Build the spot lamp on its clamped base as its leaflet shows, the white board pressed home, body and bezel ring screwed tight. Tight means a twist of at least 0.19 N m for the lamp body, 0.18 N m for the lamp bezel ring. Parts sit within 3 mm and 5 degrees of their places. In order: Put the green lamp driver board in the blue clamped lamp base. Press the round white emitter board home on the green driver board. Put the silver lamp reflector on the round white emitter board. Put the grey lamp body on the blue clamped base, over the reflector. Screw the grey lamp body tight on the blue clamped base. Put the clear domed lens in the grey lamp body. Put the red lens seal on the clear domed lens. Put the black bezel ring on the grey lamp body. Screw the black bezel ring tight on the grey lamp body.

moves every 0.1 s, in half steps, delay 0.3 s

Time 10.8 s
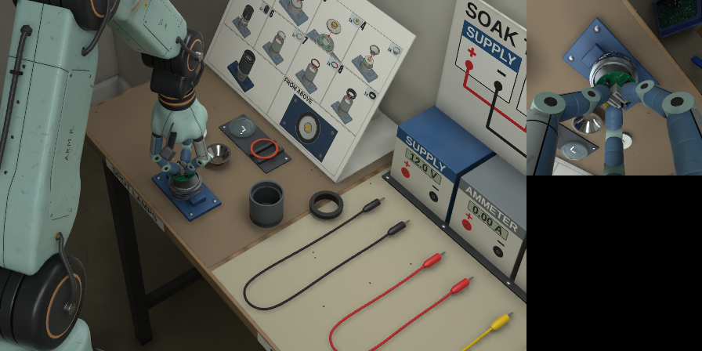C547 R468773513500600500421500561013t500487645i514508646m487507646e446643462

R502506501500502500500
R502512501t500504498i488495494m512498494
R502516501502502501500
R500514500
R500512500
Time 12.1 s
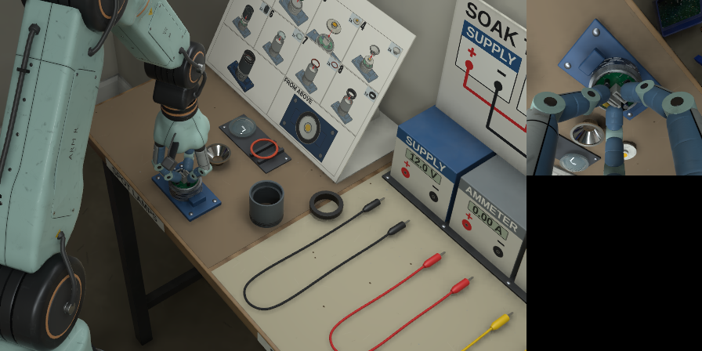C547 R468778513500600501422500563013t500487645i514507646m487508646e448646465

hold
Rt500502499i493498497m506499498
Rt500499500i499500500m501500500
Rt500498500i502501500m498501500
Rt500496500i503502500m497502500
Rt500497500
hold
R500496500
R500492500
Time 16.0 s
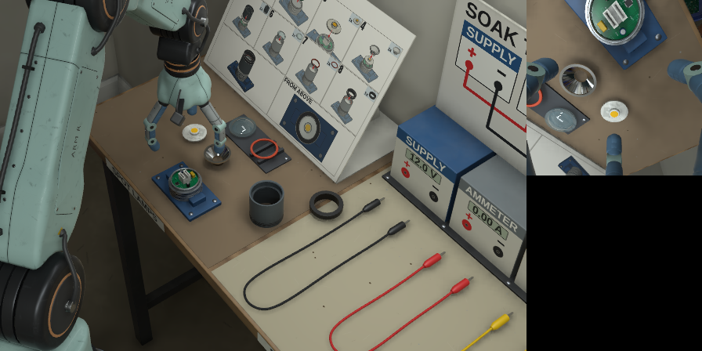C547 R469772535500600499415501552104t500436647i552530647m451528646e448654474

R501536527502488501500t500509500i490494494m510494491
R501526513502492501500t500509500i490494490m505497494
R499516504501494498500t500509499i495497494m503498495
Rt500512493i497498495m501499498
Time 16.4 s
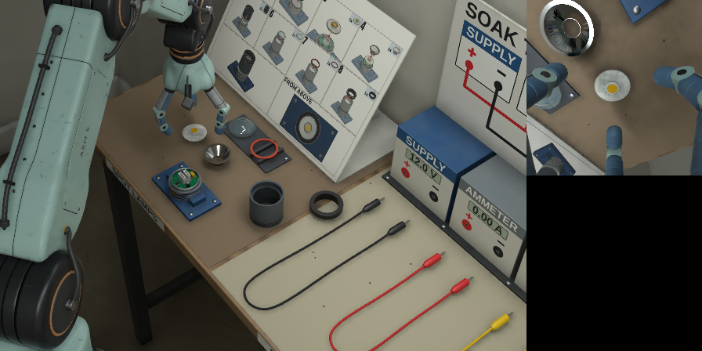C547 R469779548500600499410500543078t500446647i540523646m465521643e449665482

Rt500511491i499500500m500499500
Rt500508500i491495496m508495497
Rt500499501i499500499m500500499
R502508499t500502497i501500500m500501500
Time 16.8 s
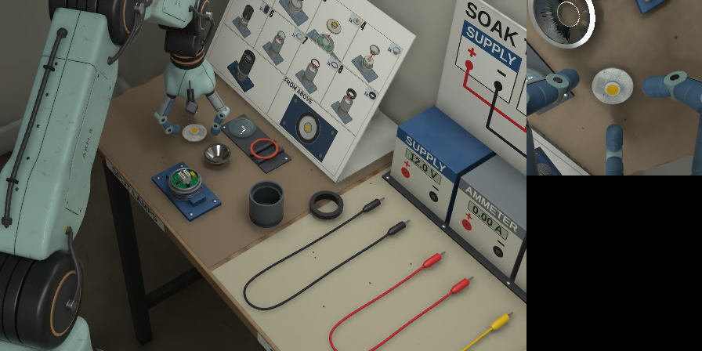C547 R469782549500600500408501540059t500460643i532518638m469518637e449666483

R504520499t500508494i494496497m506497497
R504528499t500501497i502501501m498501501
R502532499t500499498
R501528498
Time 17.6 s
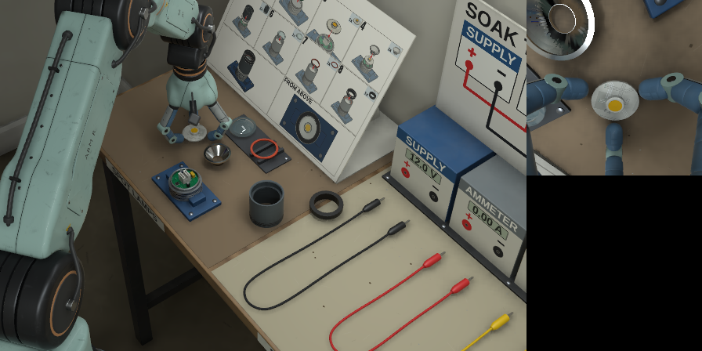C547 R470789549500600500408501540053t500465637i530517637m470517637e450671486

hold
Rt500499501
Ri501501501
hold
Rt500512497i490495497m510495497
Rt500503499i497499499m503499499
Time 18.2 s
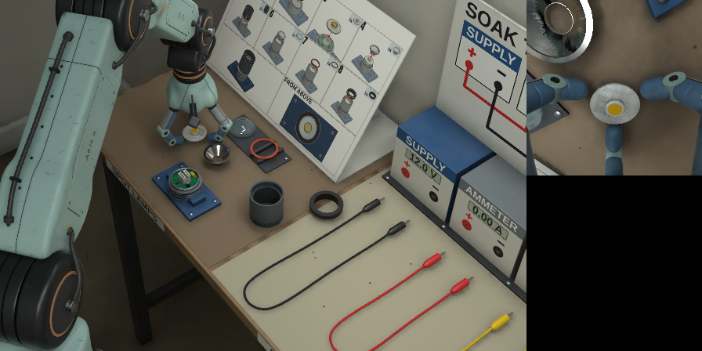C547 R470790549501600500408501540054t500465636i530517636m470517636e450671486

Rt500503498i495497498m505497498
R500506500
Rt500503496i496498496m504498496
Rt500504497
R500502500
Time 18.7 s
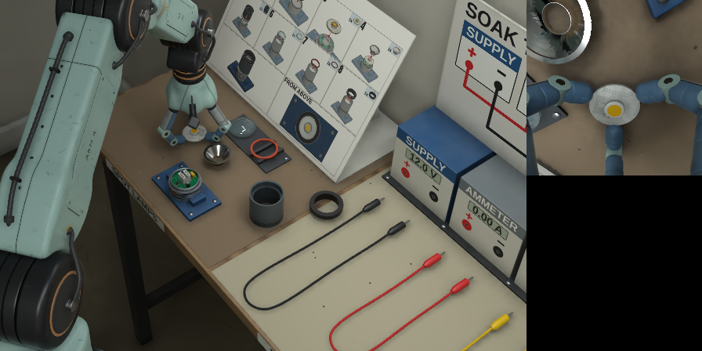C547 R470791549501600500408501540044t500470634i526515634m474514634e450671486

R500496500
R500490500t500502500i497498499m503498499
R500484500
R500480500
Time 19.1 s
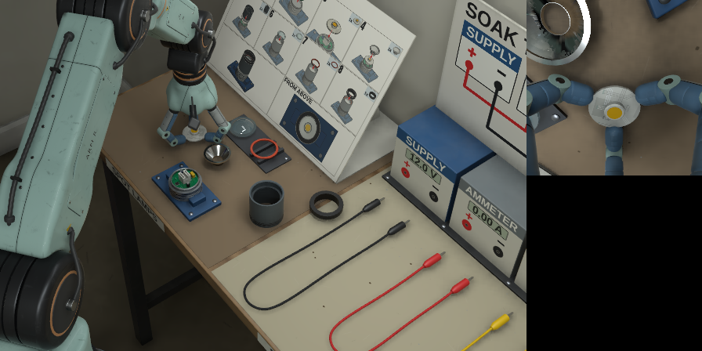C547 R470791549500600500408501540042t500471632i526514632m475514632e450671486

R500476500
R500478500
hold
hold
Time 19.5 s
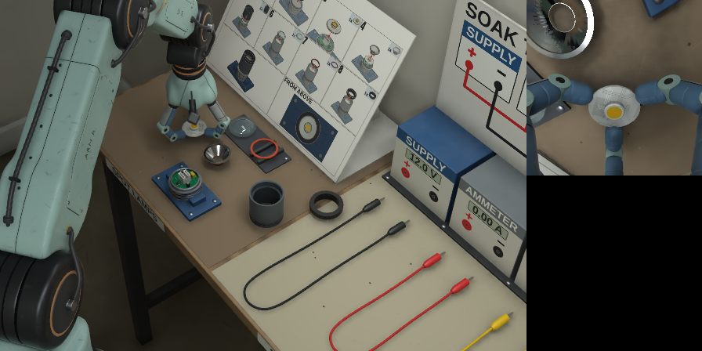C547 R470787549501600500408501540042t500471633i526514632m475514632e450669485

hold
hold
R500486494500490500500
R499472483499478502500
R498466464499468502500
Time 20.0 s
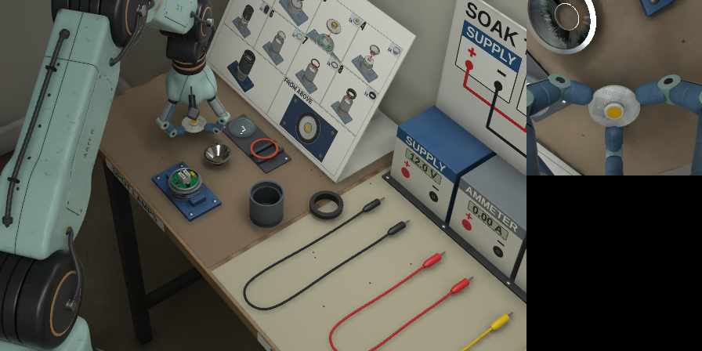C547 R470785549501600500408501540042t500471633i526514632m475514632e450668484

R498464448500462500500
R497468437500458500500
R496478432500458500500
R496484432500460500500
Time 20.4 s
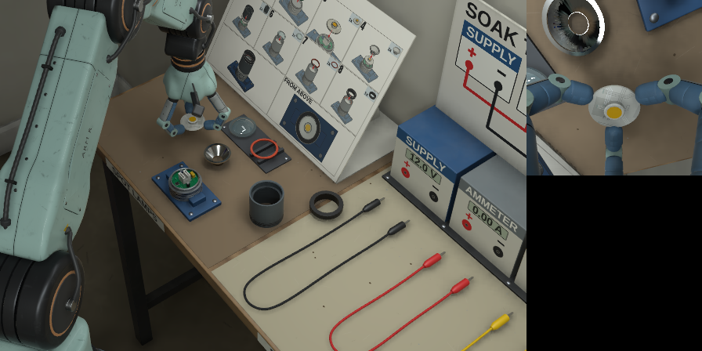C547 R469779543500600500403500523042t500471633i526514632m475514632e449660478

R497486431500458500500
R497490431498460499500
R497492431498462499500
R497500445498470499500
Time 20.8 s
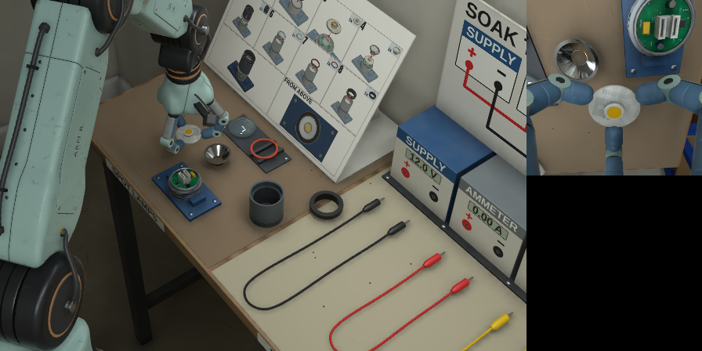C547 R468775528500600501400500491042t500471633i526514632m475514632e448649469

R497506458498478501500
R500508477498488501500
R500508492
hold
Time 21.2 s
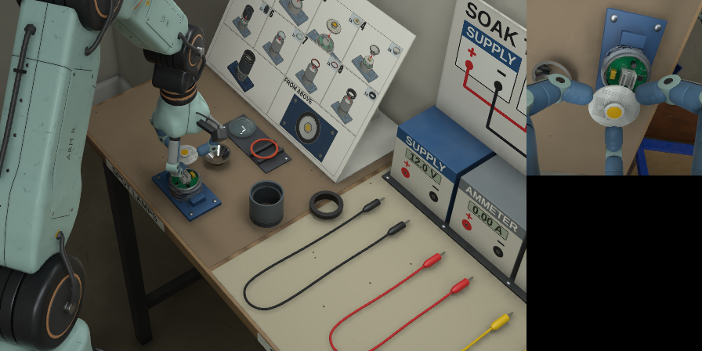C547 R468774515500600500406500465042t500471633i526514632m475514632e447644463

R500502500
hold
hold
R500506500t500504498i496497499m503498499
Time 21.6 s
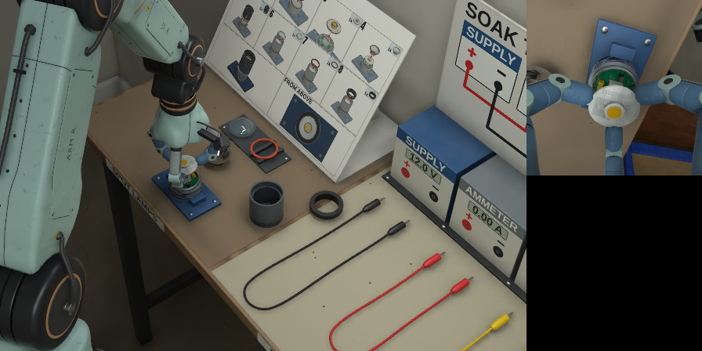C547 R468775513500600500407500462042t500471633i526514632m475514632e447644463

R498512499t500505497i495497498m504497498
R498516501i494496498m505497498
R500516500
R500512500
R500510500
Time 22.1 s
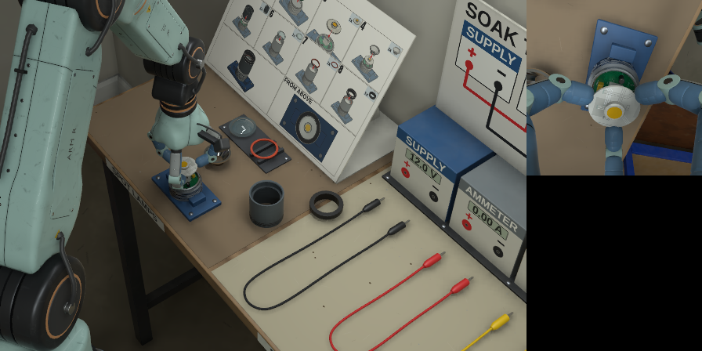C547 R467777513500600500407500462041t500472632i525514632m475514632e447645464

R500508500
R500506500
R500506500
R500506500
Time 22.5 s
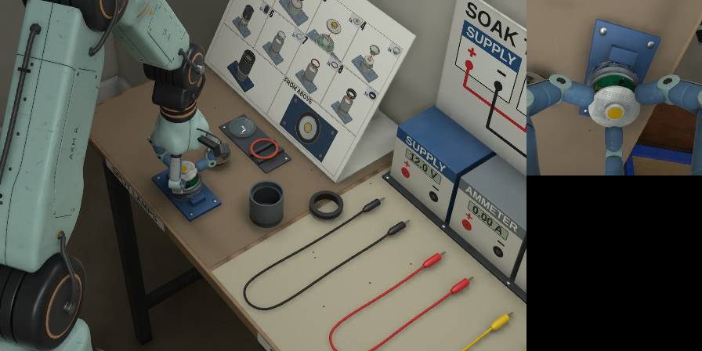C547 R467780513500600499407500462041t500472631i525514632m475514632e448647466

R500506500
hold
hold
R498500499t500503499
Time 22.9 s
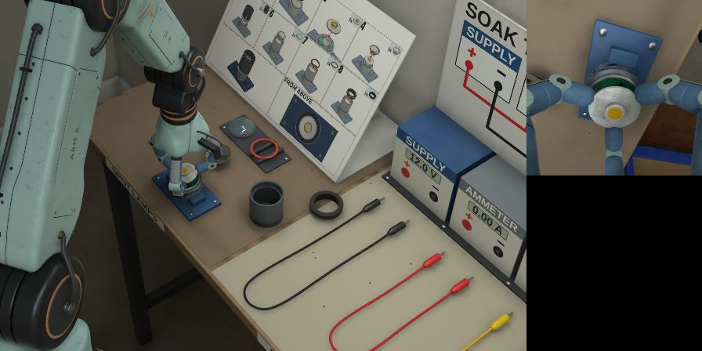C547 R468781513500600500407500462041t500472631i525514632m475514632e448647466

R498496499i495497498m504498499
R500494500502498501500t500502499i496498498m503498499
R501494498502496499500
R501496498501496498500
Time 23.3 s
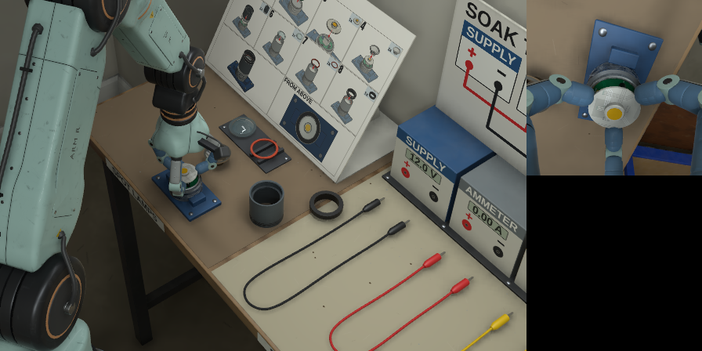C547 R467780513500600500407500462041t500471632i525514632m475514632e448647466

R500498500
Ri497498499
Rm503499499
hold
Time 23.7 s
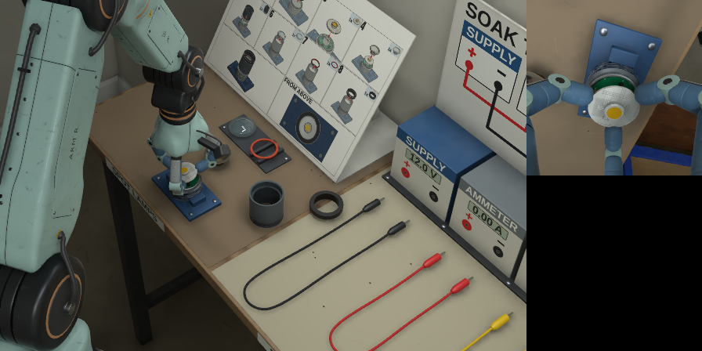C547 R467780512500600500408500460042t500471632i525514632m475514632e448646465

R500504500i497498498
R500508500t500502500
R500508500
hold
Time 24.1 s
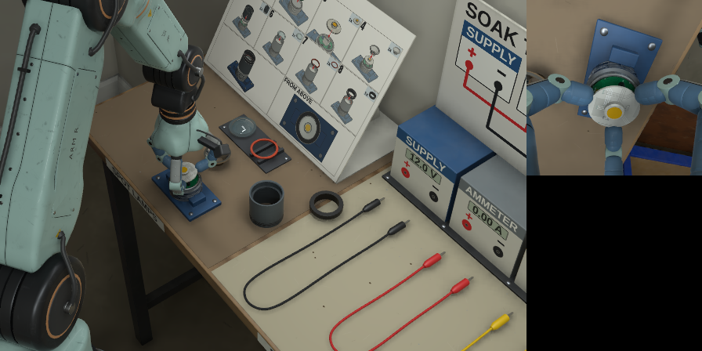C547 R467780512500600500408500460042t500471632i525514632m475514632e448647466

hold
Ri498499499m502499499
R500500500t500501500i499500500m501500500
Rt500499500i501501500m499501500
Rt500497501i503502502m497502501
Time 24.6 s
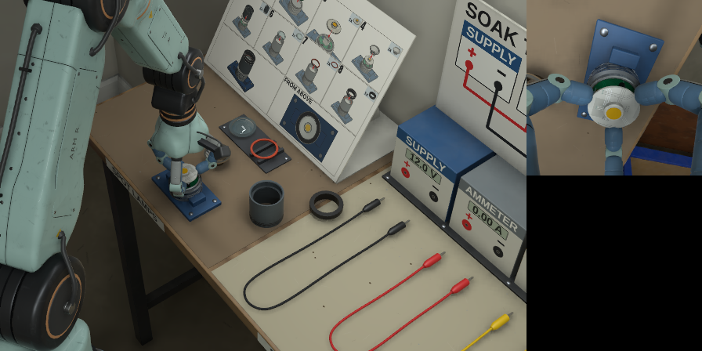C547 R467781513500600500408500460043t500470632i526514632m474514632e448647466

Rt500495502i504502504m496502503
hold
Rt500498501m498502503
Rt500500501i501501501
Rm499501501
R500496500
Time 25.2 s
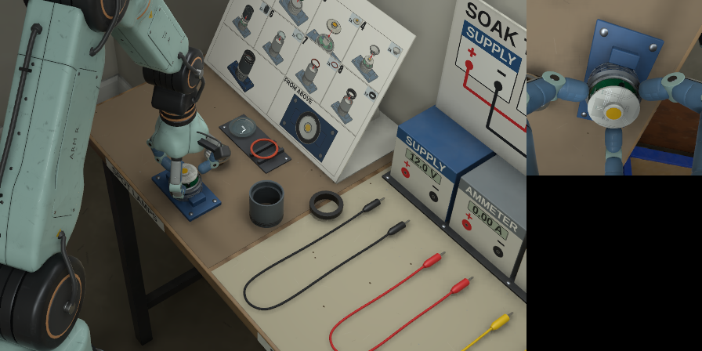C547 R467781513500600500408500460052t500466634i530517636m470517636e448647466

R500490500t500499501
R500480500
R500474500t500499501
R500472500
R500472500
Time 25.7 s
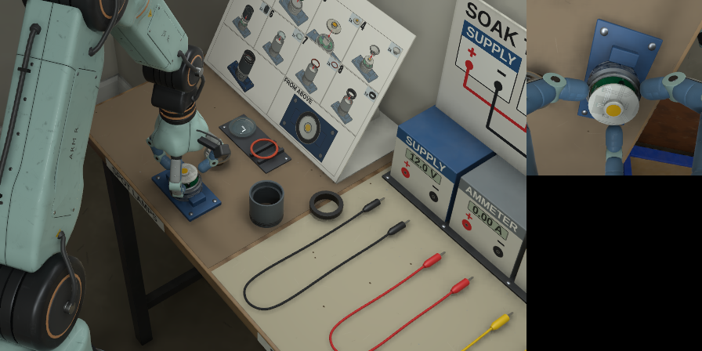C547 R467778513500600500408501460053t500465636i530517636m470517636e447646465

R499472502
R500476500
R500484500
R500494500
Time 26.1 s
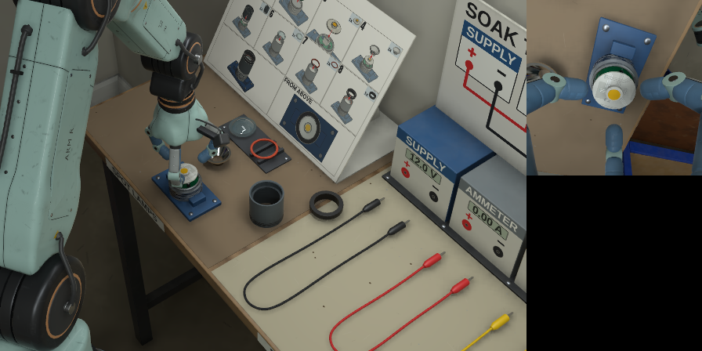C547 R467772513500600500408501460053t500465636i530517636m470517636e446643461

hold
hold
hold
Rt500494505i505504505m495503505
Rt500480510i518511511m482511511
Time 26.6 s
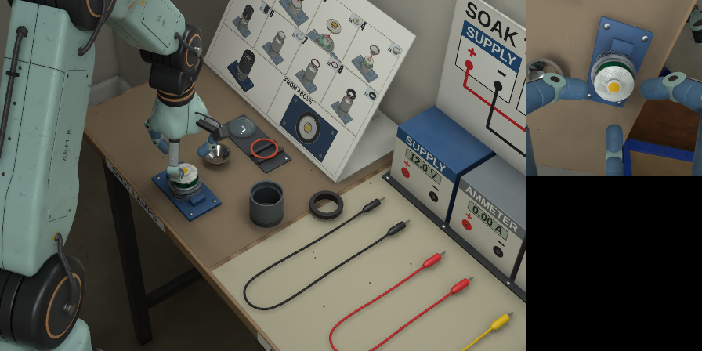C547 R467770513500600500408500460053t500465636i530517636m470517636e446642460

Rt500463511i531518511m469518511
Rt500465506i530517506m470517506
Rt500473500i524514500m476514500
hold
hold
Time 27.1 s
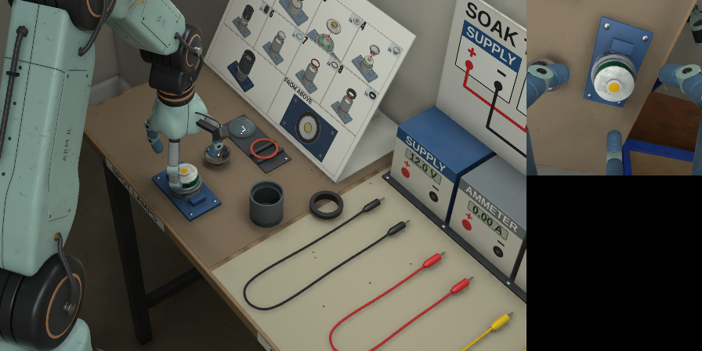C547 R467770513500600500408500460119t500431649i558533648m442533648e446642460

hold
Rt500499500
hold
R501500502t500506500i495497500m505497500
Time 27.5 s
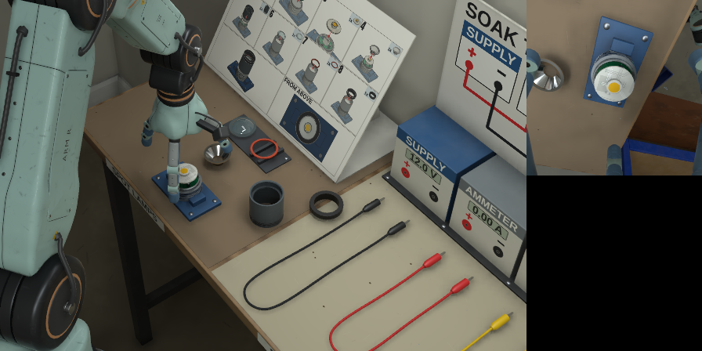C547 R467770513500600500408500460142t500419647i570541647m429541647e446642460

R512494516t500513500i490494500m510494500
R524488534i490494500m510494500
R533488547t500509500i491494500m509495500
R539492554t500506500i491494500m509495500
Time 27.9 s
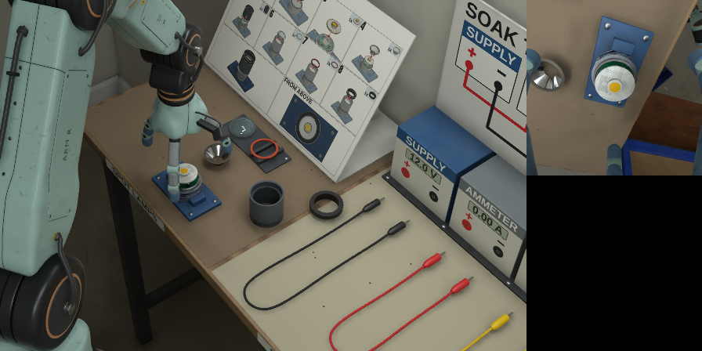C547 R468769514500600500408501460135t500424647i565538647m435538647e446642460

R540504557t500505500i490494500m510494500
R537516554t500505500i490495500m509494500
R528530541t500506500i490495500m509494500
R518538526t500508500i490495500m510494500
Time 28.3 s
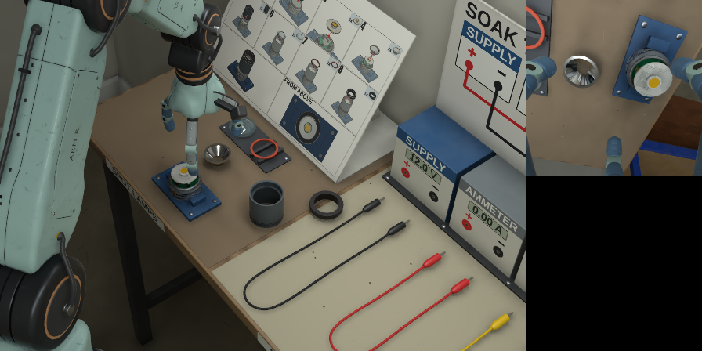C547 R476768525500600500408500460110t500435647i554531647m446531647e450648466

R507532510t500508500i490494500m510495500
R501522502t500508500i490494500m510495500
R500512500t500508500i496497500m504498500
Rt500509500i495497500m505497500
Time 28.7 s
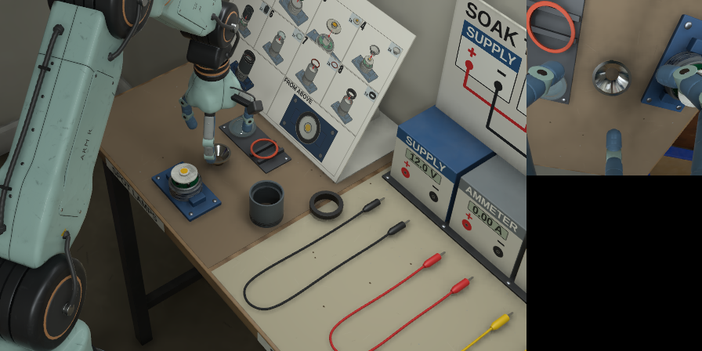C547 R481775532500600500408500460087t500443647i542524647m457524647e454655472

Rt500510500m504498500
Rt500502499i495497499m505497499
Rt500513497i481489494m519489494
R500502500t500505499i494497499m506497499
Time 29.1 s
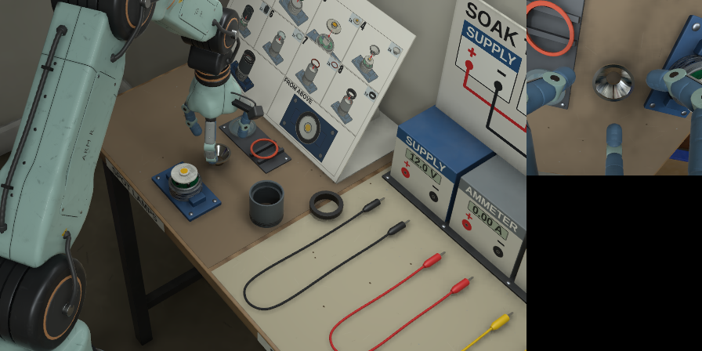C547 R481777532500600500408500460070t500454647i536520647m464521647e454656473

R500510500t500516497i486492495m514492495
R501520502t500498502i510506503m490505503
R501526502
R500526500t500493502
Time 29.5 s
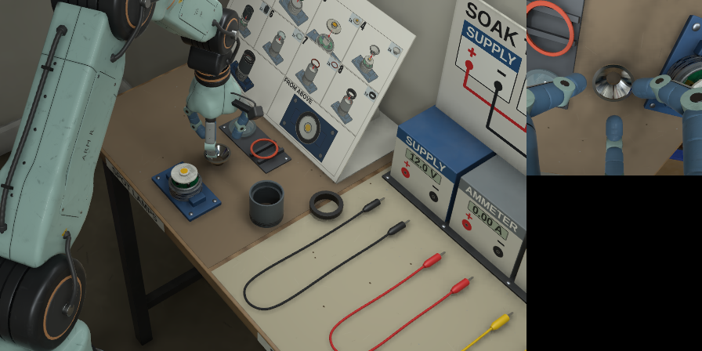C547 R481777532500600500408501460046t500464645i524514644m475514644e454656473

R500520500
R500516500i502501500
R500510500
R500506500
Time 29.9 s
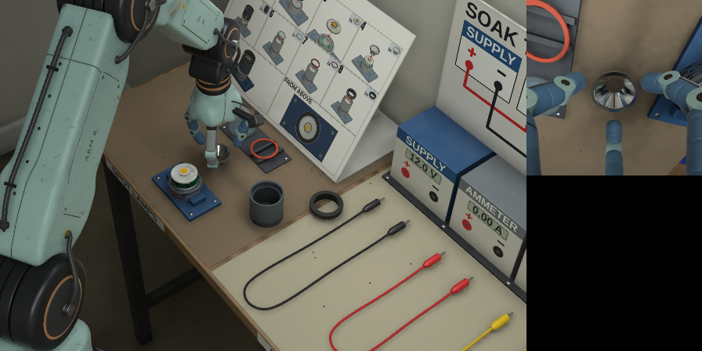C547 R481783532500600500408500460062t500461647i533519647m466519647e455659476

hold
hold
hold
Rt500511500i491495500m505498500
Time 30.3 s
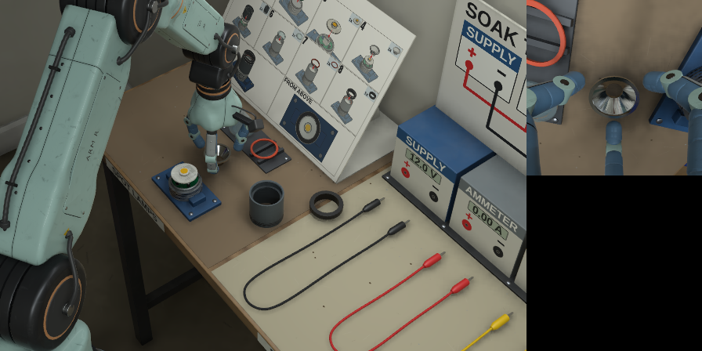C547 R481784532500600500408500460063t500460647i534520647m466519647e455660476

hold
Rt500506500i495497500m505498500
Rt500503500i496498500m505497500
Ri499500500m505497500
Rt500503499i497498499m502499499
hold
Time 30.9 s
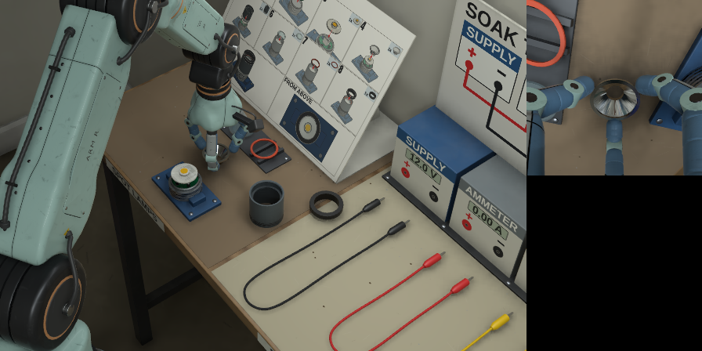C547 R481784532500600500408500460048t500469647i527516647m470517647e455660476

R500496500t500502499
R500492500i498499499
R500486500
R500480500
R500474500499500502500
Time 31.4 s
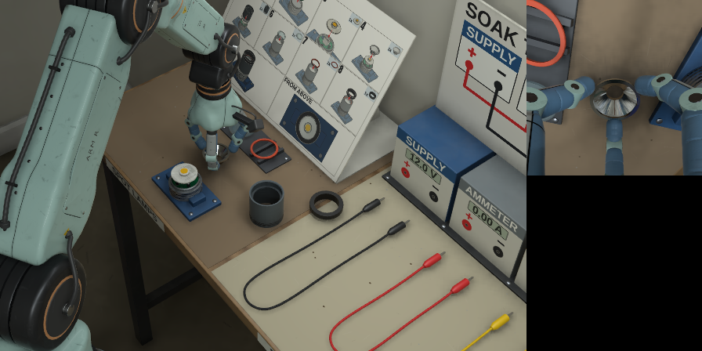C547 R481784532500600500408500460047t500470647i527515647m471517647e455659476

R500478500
hold
hold
hold
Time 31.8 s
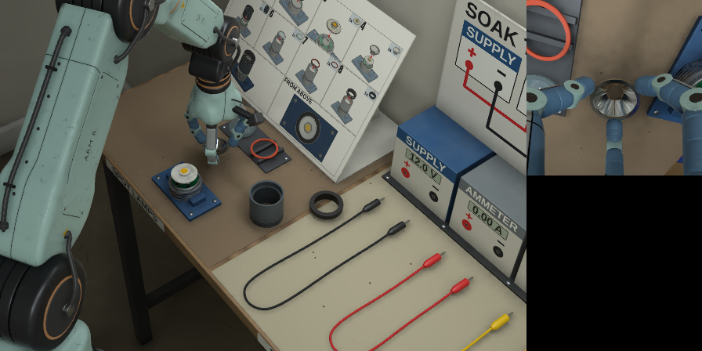C547 R481779532500600500408500460047t500470647i527516646m471517647e455657474

R498484499
R499466498
R494446490
R488434482
